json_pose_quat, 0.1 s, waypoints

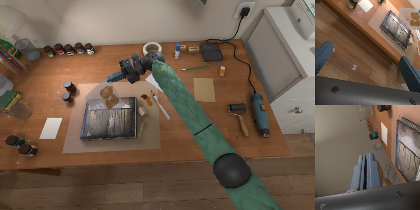R 1099 -449 153, 49 84 -22, -11 -19 -98, 2. L 813 154 279, 63 -54 -56, -40 -84 36, 110. Camera 662 -294 696, 33 -33 -89, -74 -68 -2
{"right": {"position": [1.099, -0.449, 0.153], "rotation": [0.603, -0.754, 0.205, -0.163], "gripper": 0.002}, "left": {"position": [0.813, 0.154, 0.279], "rotation": [0.256, 0.877, -0.116, 0.391], "gripper": 0.110}}

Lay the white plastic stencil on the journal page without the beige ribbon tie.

{"right": {"position": [1.103, -0.438, 0.153], "rotation": [0.601, -0.756, 0.203, -0.161], "gripper": 0.000}, "left": {"position": [0.814, 0.154, 0.279], "rotation": [0.256, 0.876, -0.117, 0.391]}}
